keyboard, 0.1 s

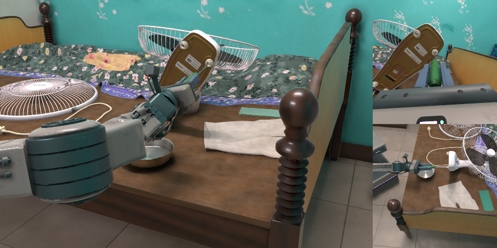R 4 294 986, 43 -14 89, 84 -31 -45, 23. Camera 1007, -1 39 92, 100 2 0

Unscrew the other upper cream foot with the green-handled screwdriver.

> a1 r1 k6 e2 l12 x23
